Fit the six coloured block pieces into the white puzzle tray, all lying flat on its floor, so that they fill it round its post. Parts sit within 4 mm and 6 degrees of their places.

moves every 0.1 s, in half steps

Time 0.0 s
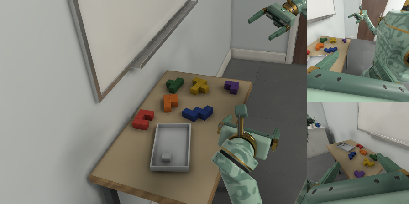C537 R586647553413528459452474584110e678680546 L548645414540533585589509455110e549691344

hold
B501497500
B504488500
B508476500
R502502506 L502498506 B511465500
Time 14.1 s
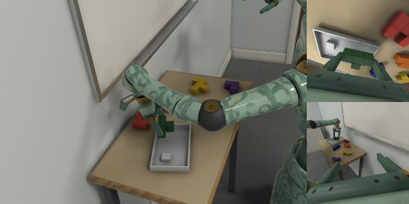C537 R595647618414528459452474584110e686680611 L484694474530595497510500600088e524649431

L491522475500506500500e502504492
L496516491
L501506497
hold
hold
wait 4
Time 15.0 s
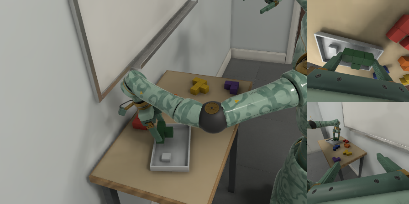C537 R595647618414528459452474584110e686680611 L483697472530595496511500599088e524650430

L496502501500504500500
L494508502498506501500
L497512502
L498514501
L499514498
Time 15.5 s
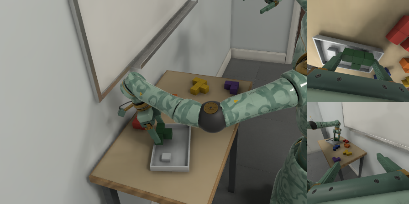C537 R595647618414528459452474584110e686680611 L482700473530595495514501599088e524651432

L500514500
L500516500
L500520500
L499514498
L500506500
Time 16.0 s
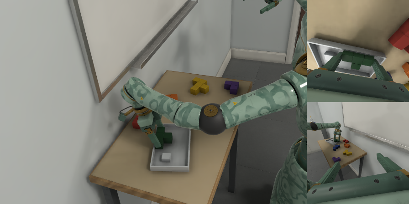C537 R595647618414529459452474584110e686680611 L482705473530595495514501599088e524654433

L500502500
hold
hold
L500498500500500500513
hold
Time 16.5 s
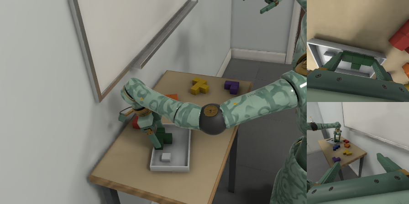C537 R595647618414528459452474584110e686680611 L482705473530595495513501599094e524654433

hold
L502500499
hold
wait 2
L500484500
L503466501
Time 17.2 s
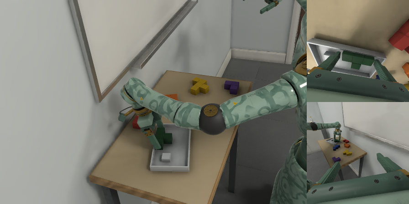C537 R595647618414529459452474584110e686680611 L482704473530595495513501599101e524654433

L513452508502502503500
L527446518507506507500
L542458530512514514500
L553472537516520521500
L558486540518520524500
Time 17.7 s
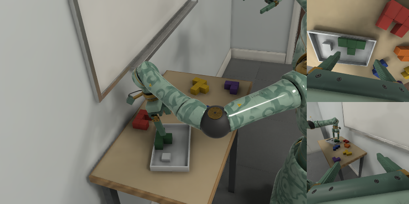C537 R595647618414528459452474584110e686680611 L490693479519598500523495597101e526651424

L559492542517522525500
L559496542514522524500
L559498542515522526500
L557500542515522526500
L559500542512522526500
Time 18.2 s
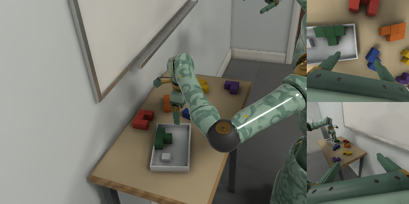C537 R595647618414528459452474584110e686680611 L506692490495599513544491589101e530657417

L559500542511522527500
L558502540511522527500
L554504538508520526500
L550506536507516524500
L548508533505514518500
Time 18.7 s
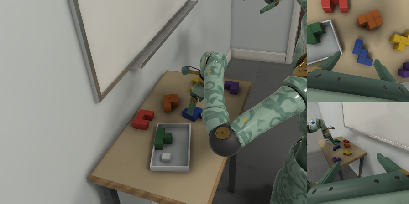C537 R595647618414528459452474584110e686680611 L521693501474594524562497578101e531663419

L543510529504510514500
L532512522
L520514516501502502500e502520518
L509508506e504514509
L503502501
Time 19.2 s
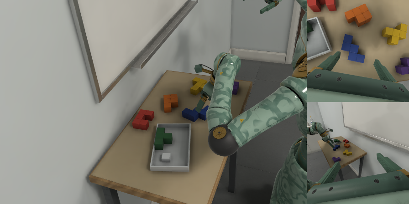C537 R595647618414529459452474584110e686680611 L529696507469591527566500575101e531668424

hold
hold
hold
hold
L499510498500500500478
L496524498
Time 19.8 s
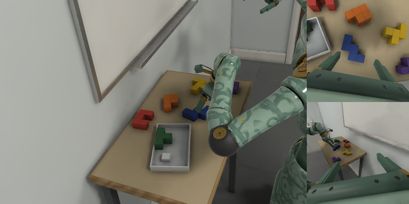C537 R595647618414528459452474584110e686680611 L528697507470591527566500575089e532668424

L496532498500502500500
L499534498
L500528500
L500522500
hold
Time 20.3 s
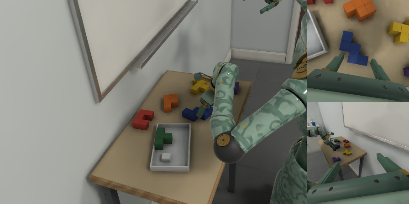C537 R595647618414528459452474584110e686680611 L528705507470591527567500575079e535674422

L502502499
hold
hold
L500500500498500501460
L500500500498500501460
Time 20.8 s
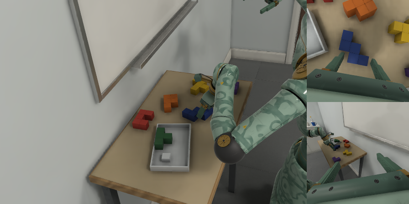C537 R595647618414528459452474584110e686680611 L528706506470591527567500575074e535674422

L500498500500500500460
L502498499502500499490
L502496499500500500490
L500484500500500500490
L500466500
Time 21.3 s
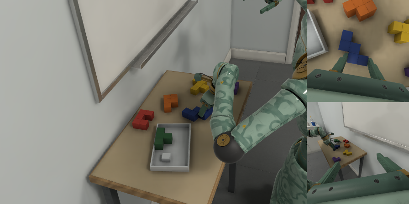C537 R595647618414528459452474584110e686680611 L528704507470591527567500575059e534673423

L498446497500494500500
L495438496500488500500
L487450494500476500500
L479470490500466500500
L478480488500462500500
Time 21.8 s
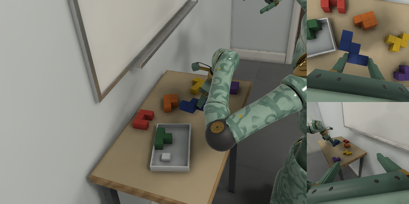C537 R595647618413528459452474584110e686680611 L525692505466591522553500585059e529662425

L478488488500462500500
L478492488500462500500
L479494487500464500500
L479494487500464500500
L479496490500462500500
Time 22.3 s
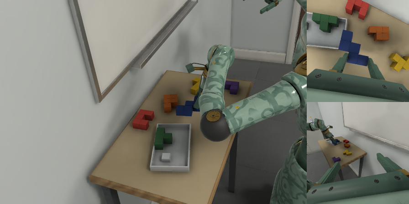C537 R595647618413528459452474584110e686680611 L519690502461591508519499598059e526655428

L479496490500462500500
L478496488500464500500e494482513
L478496488500462500500
L478498488500462500500
L478498488500462500500
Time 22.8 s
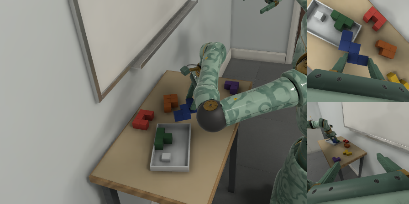C537 R595647618413529459452474584110e686680611 L512690499460592494483499598059e524649431

L479498487500462500500
L479498487500462500500
L478498488500464500500
L478498488500464500500
L478498488500462500500
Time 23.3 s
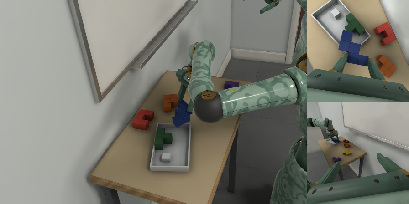C537 R595647618413528459452474584110e686680611 L506690496465592480449499586059e522643434

L478498488500462500500
L478498488500462500500
L479498490500462500500
L479498490500464500500
L478500488501462502500
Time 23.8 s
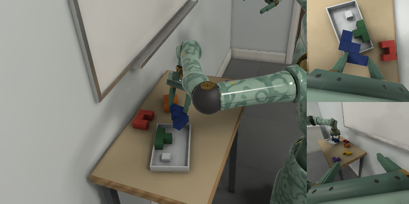C537 R595647618413528459452474584110e686680611 L500690493475592469421500562059e522638437

L479500487501462502500
L478500488500464500500e499496513
L478500488500464500500
L478502488500464500500
L478502488500468500500
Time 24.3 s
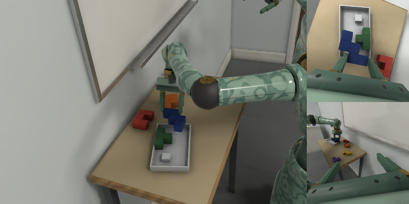C537 R595647618414529459452474584110e686680611 L493690489487592462405499530059e521635440

L478506488500474500500
L478510488501478502500
L483514489501486502500
L490516492
L495510496
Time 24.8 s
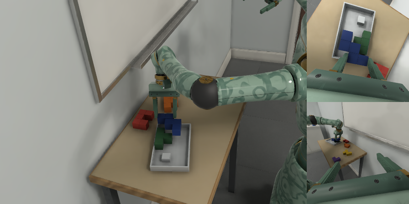C537 R595647618414529459452474584110e686680611 L488694487493592461401499514059e521637442

L499502498500500500500
hold
hold
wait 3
L500508500496498498500
L498516501493498497500
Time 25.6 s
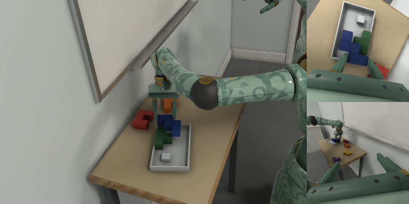C537 R595647618414528459452474584110e686680611 L488695486494592460401499513059e521638443

L500516500
L502510499
L501508497
L499510498499500498500
L499512498
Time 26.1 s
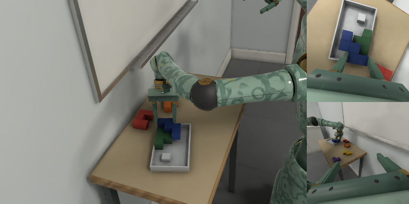C537 R595647618414528459452474584110e686680611 L488699486495591458401501513059e521640444

L501514497
L500516500
L500518500
L500516500
L500508500
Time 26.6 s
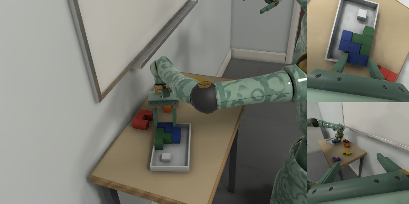C537 R595647618414529459452474584110e686680611 L487704486495591458401501513059e521643445

hold
hold
hold
L502500499500500500521
hold
hold
